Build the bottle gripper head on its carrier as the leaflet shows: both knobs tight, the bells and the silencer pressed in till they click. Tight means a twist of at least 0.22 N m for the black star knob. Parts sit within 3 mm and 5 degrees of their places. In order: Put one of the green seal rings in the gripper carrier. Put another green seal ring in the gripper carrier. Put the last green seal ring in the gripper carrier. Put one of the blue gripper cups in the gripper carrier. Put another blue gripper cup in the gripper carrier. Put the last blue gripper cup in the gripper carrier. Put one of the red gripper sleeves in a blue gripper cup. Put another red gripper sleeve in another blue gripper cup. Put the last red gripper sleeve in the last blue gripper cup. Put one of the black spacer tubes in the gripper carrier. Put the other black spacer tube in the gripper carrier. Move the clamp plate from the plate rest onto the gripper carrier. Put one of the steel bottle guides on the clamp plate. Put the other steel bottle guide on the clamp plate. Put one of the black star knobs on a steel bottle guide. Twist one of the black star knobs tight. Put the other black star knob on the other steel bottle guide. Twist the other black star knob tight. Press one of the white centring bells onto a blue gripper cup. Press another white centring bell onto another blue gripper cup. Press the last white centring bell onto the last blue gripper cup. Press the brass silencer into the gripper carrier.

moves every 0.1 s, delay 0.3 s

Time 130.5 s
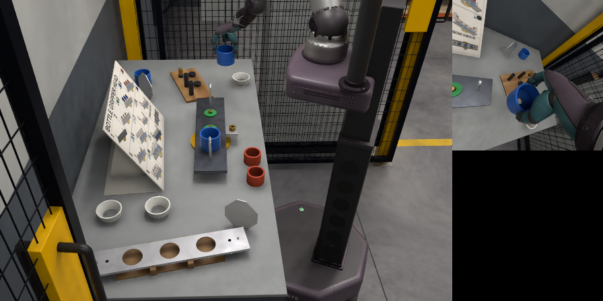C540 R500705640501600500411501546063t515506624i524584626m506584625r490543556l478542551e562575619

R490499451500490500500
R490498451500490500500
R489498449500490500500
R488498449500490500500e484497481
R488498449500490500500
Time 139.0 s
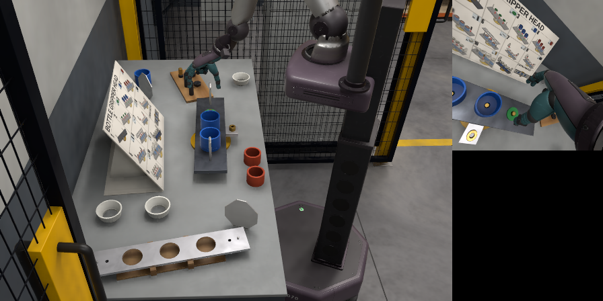C540 R481711592500600500401500513088t515496625i524598626m507598625r490540566l479539560e536577602

R488500546500508500500
R488500548500509500500
R488500548500509500500
R488500547500508500500
R488500546501508501500
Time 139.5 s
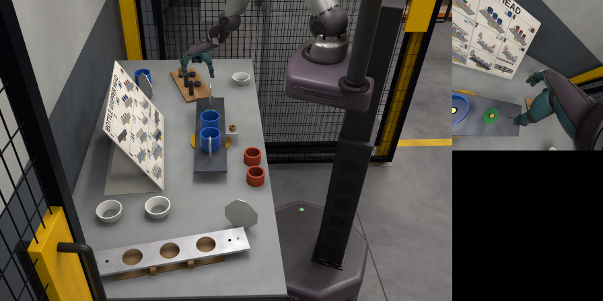C540 R475711611501600499403501525088t515496625i524598626m507598625r490540566l479539560e538579609

R487499546501508501500
R488498542501508501500
R489498538500507500500
R492498530500506500500
R495499523500504500500
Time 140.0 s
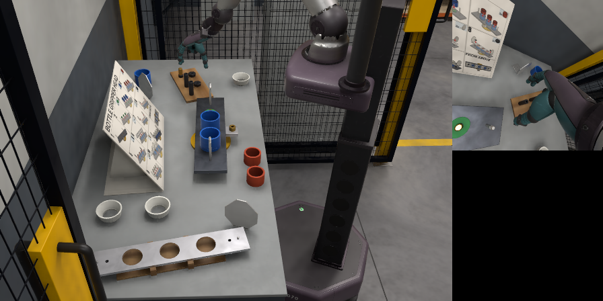C540 R469711631500600500407501536088t515496625i524598626m507598625r490540566l479539560e538583615

R498499515
hold
hold
R501499500500501500500
hold
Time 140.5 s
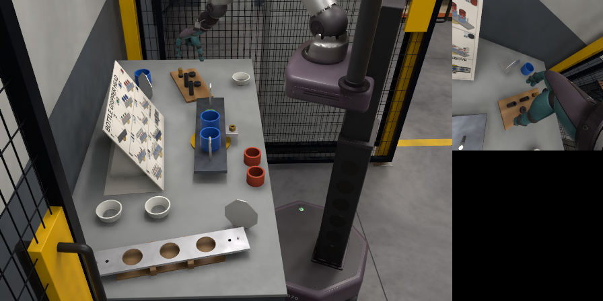C540 R466711644501600499410501544088t515496625i524598626m507598625r490540566l479539560e537585617

hold
hold
hold
hold
B506500500
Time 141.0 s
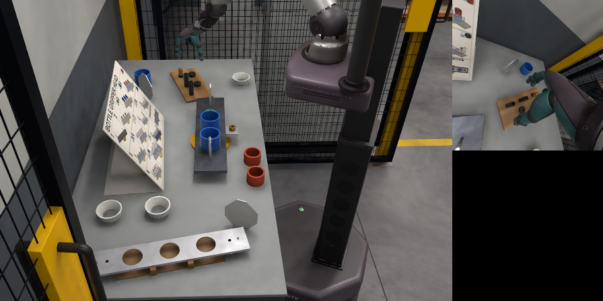C540 R466711645501600499410501545088t515496625i524598626m507598625r490540566l479539560e536585617

B519500500
B533500500
B540500500
B537500500
B525500500
hold
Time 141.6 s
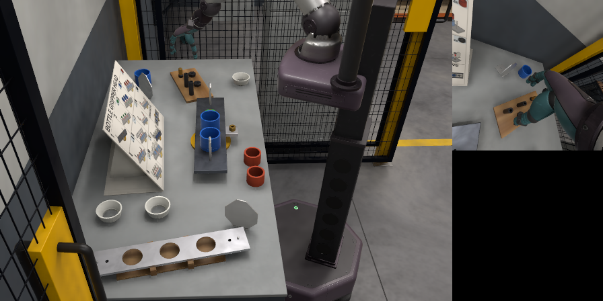C540 R457711648500600500410500545088t515496625i524598626m507598625r490540566l479539560e530585619

hold
hold
R499500500
hold
hold
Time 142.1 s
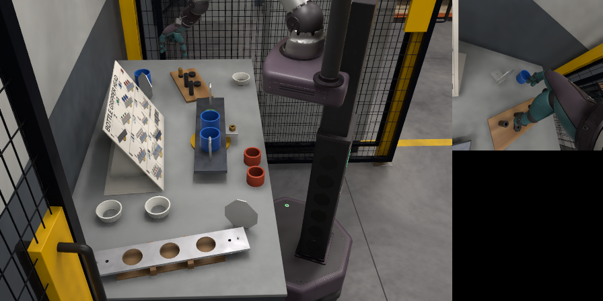C540 R450710651500600499410501545088t515496625i524598626m507598625r490540566l479539560e520585623

hold
hold
R497499503
R491500506
R483502511500501500500
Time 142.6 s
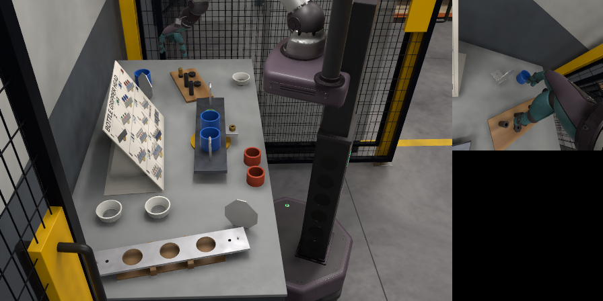C540 R449711651501600499410501545088t515496625i524598626m507598625r490540566l479539560e520585623

R478503515500502500500
R471504521
R465504525500502500500
R462504528500503500500
R460503529
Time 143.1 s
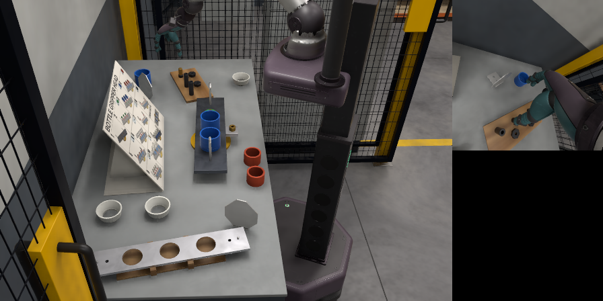C540 R443712655501600499411501546088t515496625i524598626m507598625r490540566l479539560e516588623

R460504529501503501500
R460504530501503501500
R462505528
R465506527500502500500
R470511522500502500500
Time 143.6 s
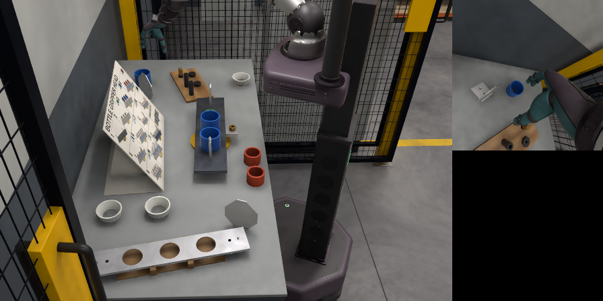C540 R426714667501600499413501549088t515496625i524598626m507598625r490540566l479539560e506598624

R475518518
R481527513501502501500
R487534510
R494540506
R499543503
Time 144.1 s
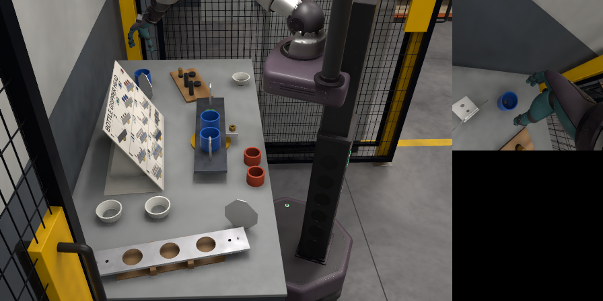C540 R412719677501600499414502551088t515496625i524598626m507598625r490540566l479539560e497614625

R501542500
R501537498
R501529498
R501522498
R501512499
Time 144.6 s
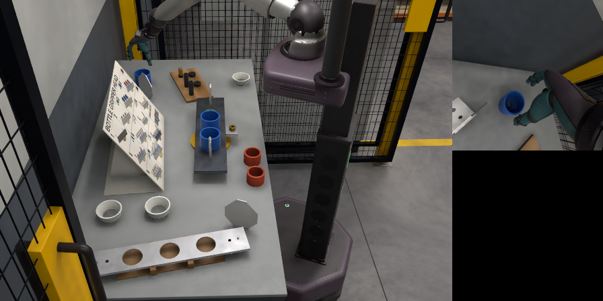C540 R409736679501600499415501552088t515496625i524598626m507598625r490540566l479539560e493629627

R501505499
hold
hold
hold
hold
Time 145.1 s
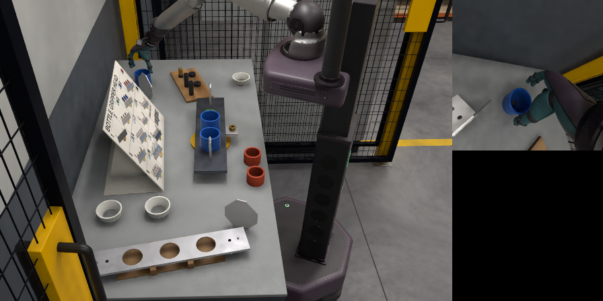C540 R409743679500600500415501552088t515496625i524598626m507598625r490540566l479539560e492637628

hold
hold
R502499499
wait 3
R501503501
R502507502
R502512502
R502515502
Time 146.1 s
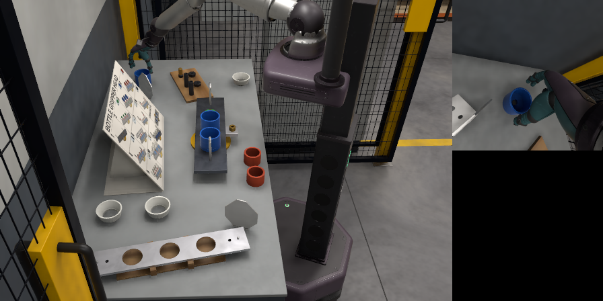C540 R409744679500600500415501552088t515496625i524598626m507598625r490540566l479539560e492636628

R501516500
R502517499
R501514499
R502511499
R501506500
